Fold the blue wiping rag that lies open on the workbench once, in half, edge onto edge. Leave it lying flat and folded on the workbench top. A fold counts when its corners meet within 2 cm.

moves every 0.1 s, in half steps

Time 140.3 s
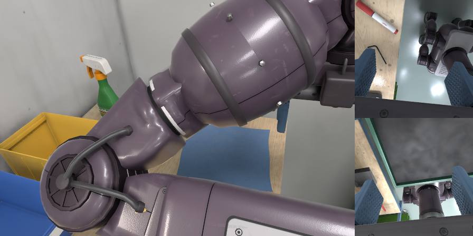C535 R647578342500600500593499463094e720560307 L543564324499600500593501464094e470558304

L500500500500500500487
L498514510500498500500e496500491
L493536525500496500469e489500475
L487558540500494500500e484492462
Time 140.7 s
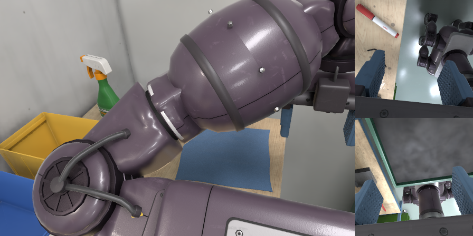C535 R647579342500600500593500463094e720560306 L542568327500600500594500466066e469558301

L483574552500494500473e483486457
L482582553500494500500e489486467
L483586552502492500489e492498480
L486588548502492498500e495502487
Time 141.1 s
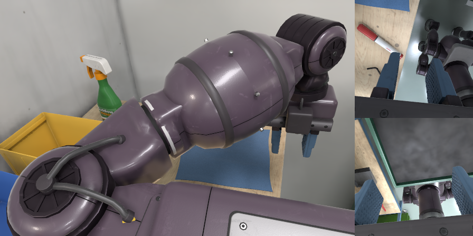C535 R647578342500600500593500463094e720560307 L539585338499600500596500471038e467555295

L484590544502494498493
L486592538502494500500
L489592534502496500495
L492584529500496500500
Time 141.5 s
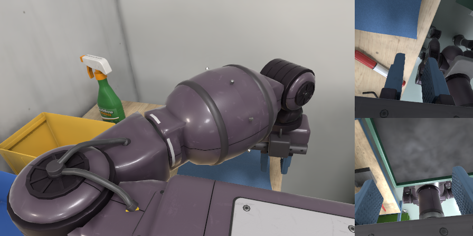C535 R647579342500600500593500463094e720560307 L536604346500600500597500474026e467555295

L493568523500496500500
L495544515
L497520505
hold
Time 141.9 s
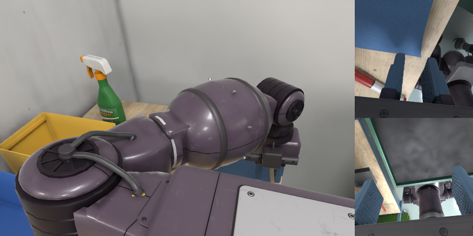C535 R647578342500600500593499463094e720560307 L535612348500600500597500476026e468554297

hold
L502502500502498500500
L502516502500490500500
L502532502500480500500
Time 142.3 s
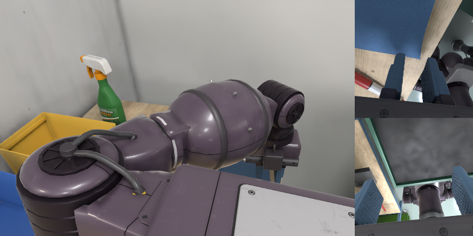C535 R647578342500600500593499463094e720560307 L535614348500600500598500480026e468553297

L501542504500476500500
L502544502500480500500
L502536502500488500500
L500528500
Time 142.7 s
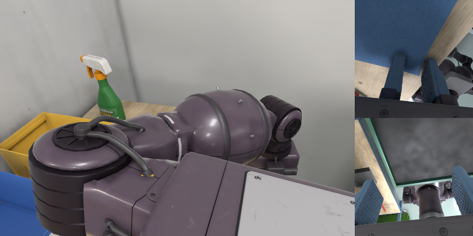C535 R647578342500600500593500463094e720560307 L536621349499600500600501492026e469551300

hold
L498516500
hold
hold
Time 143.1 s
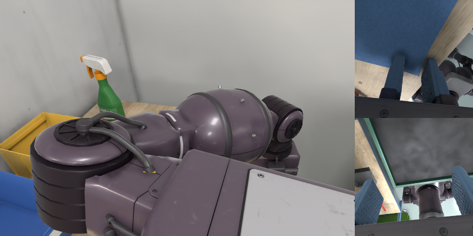C535 R647579342500600500593500463094e720560307 L536621349499600500600501492026e470550301

L498512500501500496491
L496508499501500496483
L492508500
L490508500498500498474
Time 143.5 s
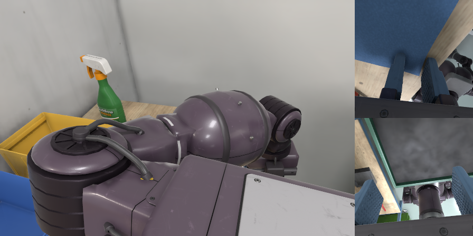C535 R647579342500600500593500463094e721560307 L535621349499600501600501492019e469552300

L488508499
L490508500
L492508500
L492508500
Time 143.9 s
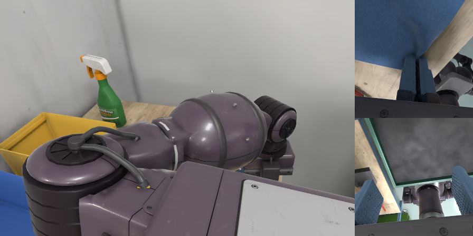C535 R647579342500600500593500463094e721560307 L534621349500600500600500492003e468553298

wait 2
L496508499
hold
L496504499
L494490499
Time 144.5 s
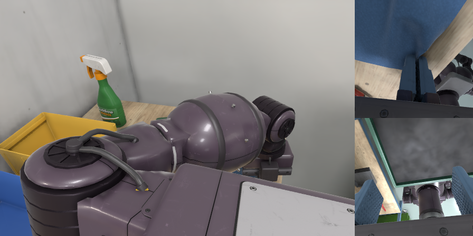C535 R647578342500600500593500463094e720560307 L533621349500600500600500492003e468554297

L492472500
L483450502496504501500e492504482
L474438507494506501500e494504482
L463440512491508502500
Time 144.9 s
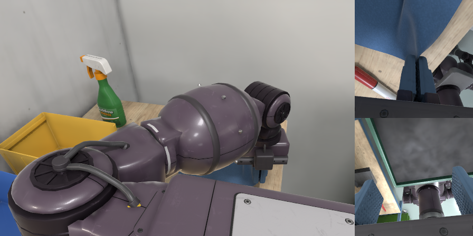C535 R647578342500600500593500463094e720559306 L530612350500600498600500490003e466555294

L452448514489510502500
L441456516489510502500
L435466517489510502500
L431478518491510504500
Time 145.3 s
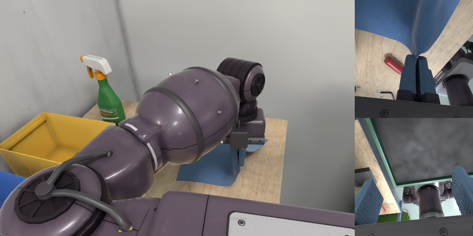C535 R647578342500600500593500463094e720560307 L518603353499600491599500483003e465558290

L428488521491508504500
L426494521491508502500
L428498519494506501500e498496491
L437502517496506501500
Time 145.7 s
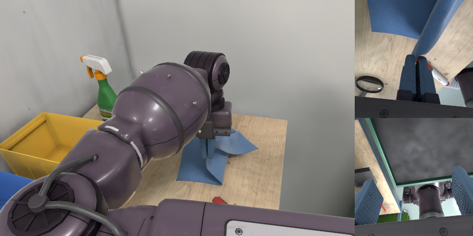C535 R646578342500600500593500463094e720560307 L503601357497599485598499478003e464558288

L450502514495504503500
L472502508
L489502502500502502500
hold
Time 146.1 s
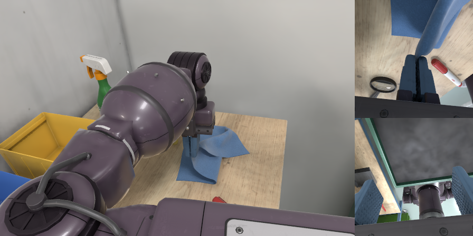C535 R647579342500600500593499463094e720560307 L496601359496598483597500476003e464558288

hold
hold
hold
hold
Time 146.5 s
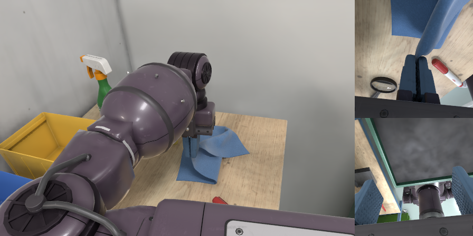C535 R647578342500600500593499463094e720560307 L496601358496599483597500476003e464558288

hold
hold
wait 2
L499510514504500499500
L496520526511500496500
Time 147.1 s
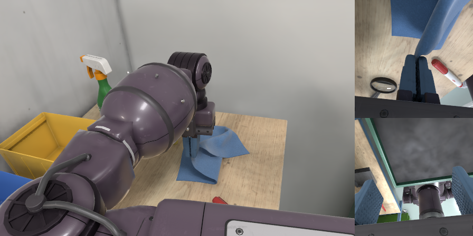C535 R647578342500600500593500463094e720560307 L496602359496599485597500476003e464558288

L487532522515500495500
L479538510515500495500
L474542496515500497500
L476542489513500499500
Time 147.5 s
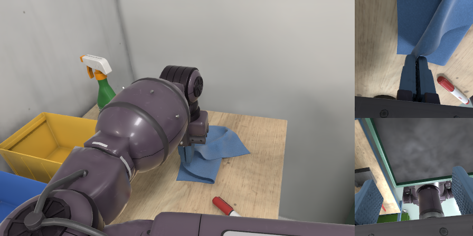C535 R647578342500600500593500463094e720559307 L493609362499600495597500476003e463562284

L481544486509500498500
L486542489507500497500
L491536492
L495528495502500500514
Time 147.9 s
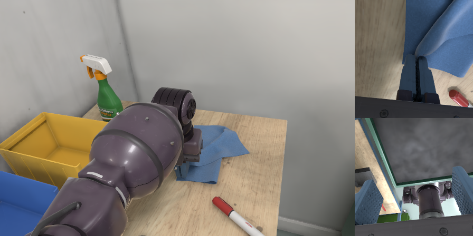C535 R647578342500600500593499463094e720560307 L490618360500600500597500477003e462568279

L498516498500500500512
hold
L500502500
hold
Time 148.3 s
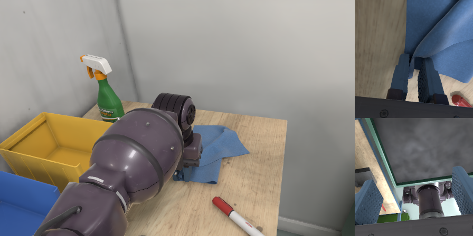C535 R647578342500600500593499463094e720560307 L489620359500600500597500477015e462568278

hold
hold
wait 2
L503478503500508500507
L509456506500518500511
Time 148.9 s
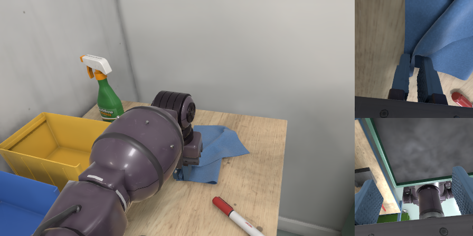C535 R646579342500600500593499463094e720560307 L490617360500600500596500473015e462568278

L520448511500528500500
L531456517500534502512e504472528
L541464527500536502500
L550470533500536500500
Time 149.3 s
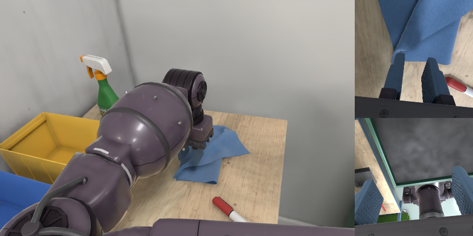C535 R647579342500600500593499463094e720560307 L497608364500600500587500451027e463563284

L556478535500536500500
L558486535500538500500
L559494537500538500500
L561502540500536500500
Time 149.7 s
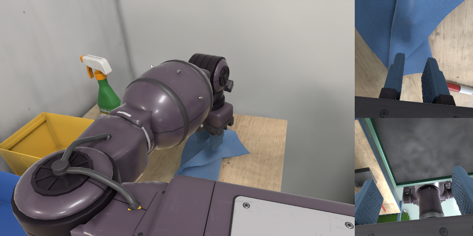C535 R647578342500600500593499463094e720560307 L509606372500600500571500429027e467556295

L568508543500536500500
L574512547500536500500
L568514545502532500500
L556514537502526500500
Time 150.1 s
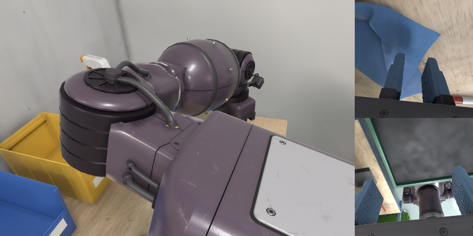C535 R647579342500600500593499463094e720560307 L523609381499600500552500414027e476541310

L532508521
L512502509500506498500
hold
L498502500
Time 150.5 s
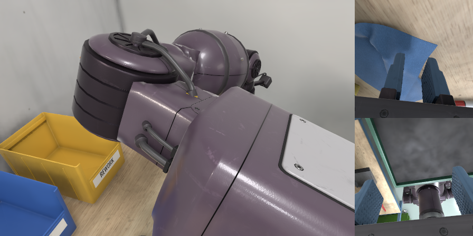C535 R646578342501600500593499463094e721560307 L526610383500600500547500412027e482533315

hold
L500500500
L503506495500506500500
L505516485500516500500
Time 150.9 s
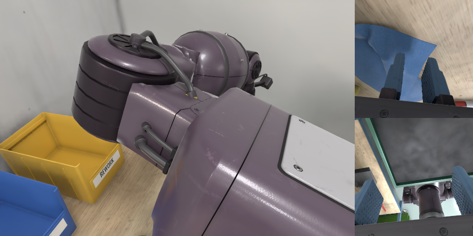C535 R647578342500600500593499463094e721560307 L526611382500600500545500411027e482534315

L507526475500526500500
L507530475500530500500
L507532479500530500500
L505534485500526500500
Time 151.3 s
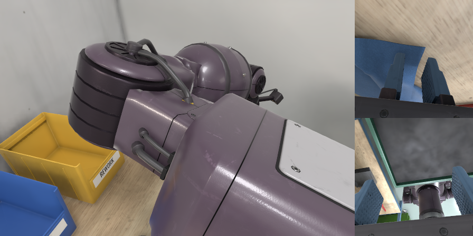C535 R647578342500600500593499463094e720560307 L528617377500600500526500403027e480535314

L502534492500520502500
L500528498
L500520502500502500491
hold
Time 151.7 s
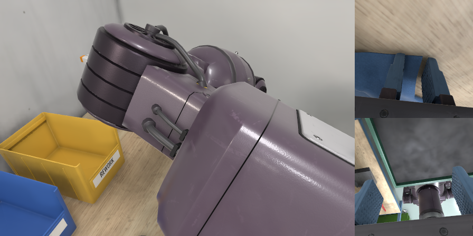C535 R647578342500600500593499463094e720560307 L528622377500600500519500402027e484532317

L499502504500500500483
L498502508500500500500
L498502510500500500474
L496502509
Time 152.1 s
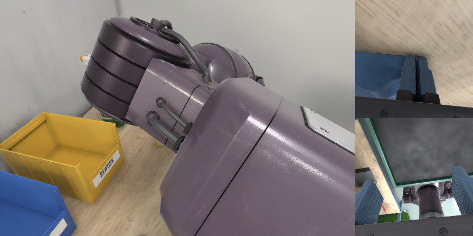C535 R647579342500600500593499463094e721560307 L528622378500600500519500402003e485531318

L496502507
L498502508
hold
hold
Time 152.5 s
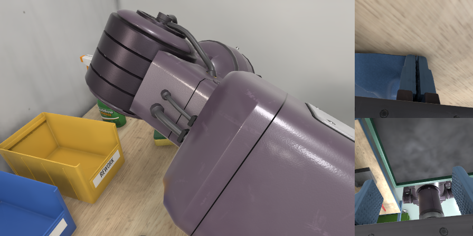C535 R647579342500600500593500463094e720560307 L528622379500600500519500402003e486530319

hold
L495486503500494500500
L493472505500486500500
L492466507500474500500
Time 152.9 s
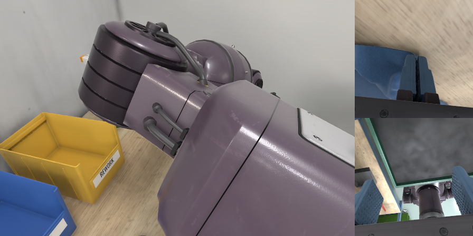C535 R647579342500600500593499463094e721560307 L527618380500600500526500403003e484531317

L493470505500466500500
L490474506500462500500
L488476508500462500500
L486478509500462500500
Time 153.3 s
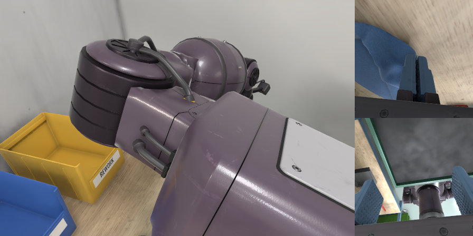C535 R647579342500600500593499463094e721560307 L525613381500600500547500412003e481535314

L488480508500464500500
L486482507500462500500
L484484507500462500500
L484484509500462498500
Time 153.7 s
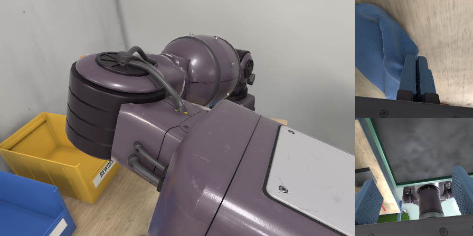C535 R647578342500600500593500463094e720560307 L522609383500600500571500430003e479538313

L484488507500462498500e497502495
L483488511500462500500e500496498
L481490512500464500500
L480492516500464500500
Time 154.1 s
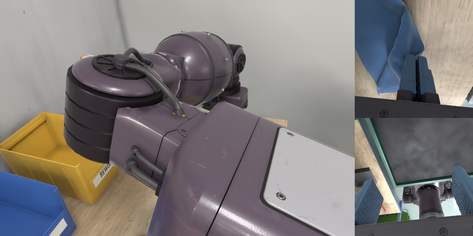C535 R647579342500600500593500463094e720560307 L518607385500600500587500451003e478538312

L480494518500462500500
L480496518500462500500
L480498518502464500500
L487500512502478500500
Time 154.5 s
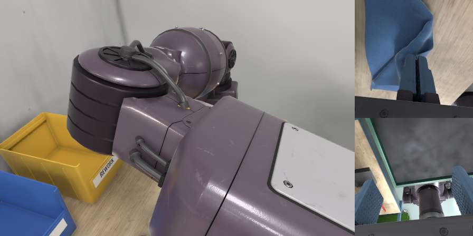C535 R647578342500600500593500463094e720560307 L514606389500600500597500475003e480536313

L495500505500492500500
hold
hold
hold
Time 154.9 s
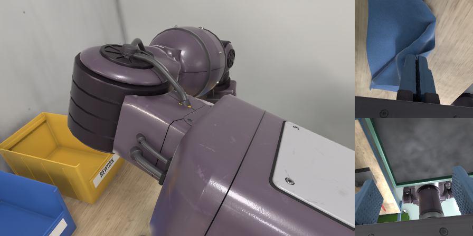C535 R647578342500600500593499463094e720560307 L514606389500600500597500476003e480536313

hold
L486496507
L472492514
L460494522
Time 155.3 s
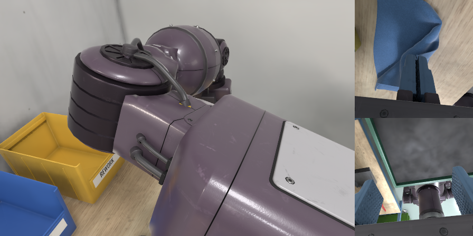C535 R647578342500600500593499463094e720560307 L510605391500600500597500476003e480536313

L459500528
L469514532
L478528534502502502500
L487540532502504502500
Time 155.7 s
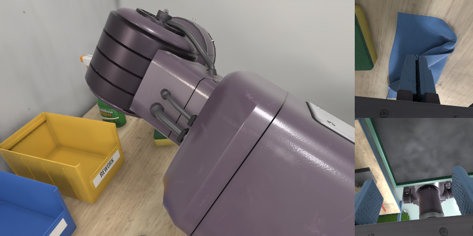C535 R647579342500600500593499463094e720560307 L504609397500600500597500475003e487529319

L491544531
L492542529500504500500
L493538525
L492532519
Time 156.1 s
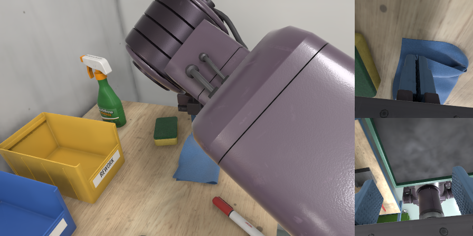C535 R647579342500600500593499463094e720560307 L502618403500600500596500473003e497527328

L491526512502502500514
L494514507502502500512
L498506502
hold
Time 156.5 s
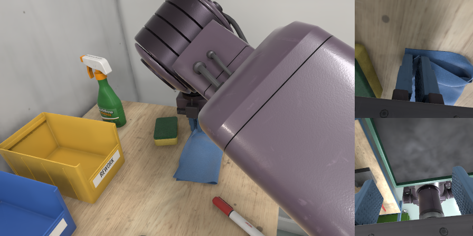C535 R647578342500600500593500463094e720560307 L501620404500600500596500472014e499529330

hold
L500500500
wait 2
L499472496500500500515
L497444487498500500538
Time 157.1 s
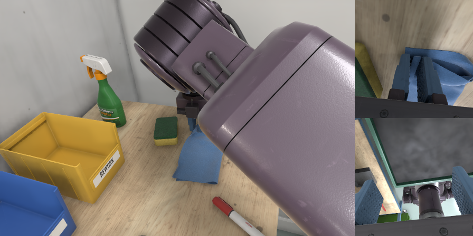C535 R647579342500600500593499463094e720560307 L501620404500600500596500473015e498528329

L493426464e426508435
L487426444498498500540e396546412
L482434433500498498540e392580403
L485442427498500500540e409592409
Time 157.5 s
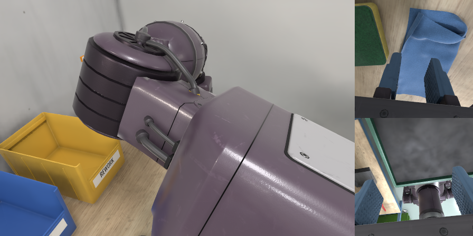C535 R646578342500600500593499463094e721560307 L499603394500600500596500473042e480536313

L483448417498500500540e427594413
L481450406498500500533e443582414
L475456398498500500524e453574412
L477460397e462564410
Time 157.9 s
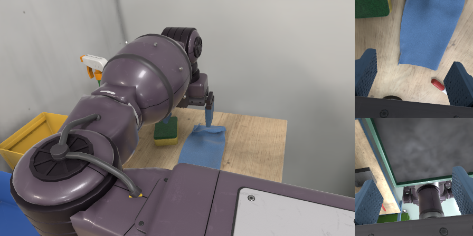C535 R646578342500600500593499463094e720560307 L495593376500600501596500473094e467554295

L478466395e471552414
L474472392e477518407
L476476401e483490408
L481480416e488482415
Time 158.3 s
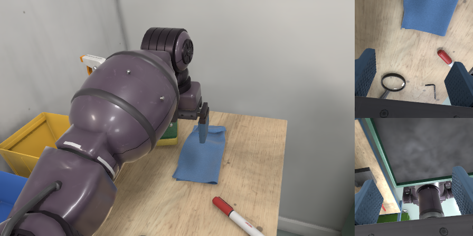C535 R647579342500600500593499463094e720560307 L490586355500600501596501473094e462559276

L488486440e494488443
L492496472e498490471
hold
hold
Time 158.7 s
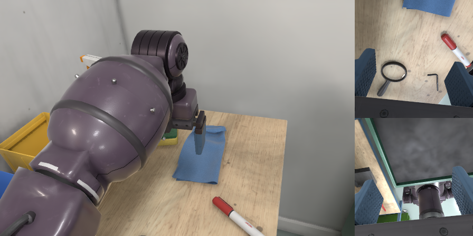C535 R647579342500600500593499463094e720560307 L488584347500600500596501473094e461558268

hold
L506510520500502500493
L513522546500502500482
L517534571500504500500
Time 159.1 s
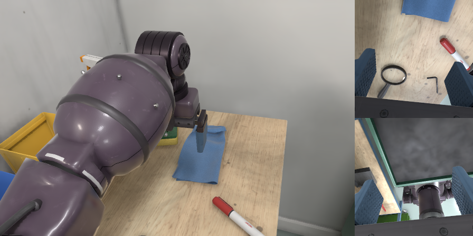C535 R647578342500600500593500463094e721560307 L489586351500600500596500472094e461556272

L519538582500504500471
L520540586500504500500
L521542591500504500484e525458583
L521544592502504500500e532454587
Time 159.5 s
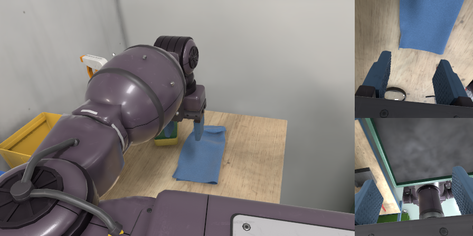C535 R647578342501600500593499463094e720560307 L493595369500600499595500469054e465550289

L521544592502506500489e540450588
L521544591502506500500
L523542593502504500490
L521540591502504500500
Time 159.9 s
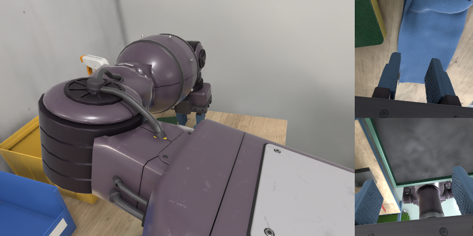C535 R647579342501600500593499463094e720560306 L498604388500600499594499466033e475539308

L520538586502504500493
L517532573502504500500
L514526558502504500500
L507516534
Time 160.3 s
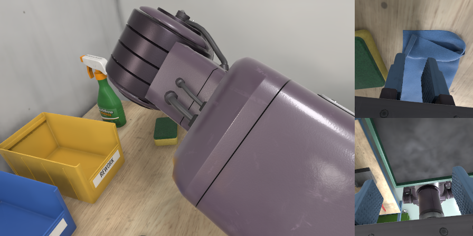C535 R647579342500600500593499463094e720560307 L502611403500600499593499463026e492530325

L503506513502500500500
L500500500
hold
L498504500500502500503
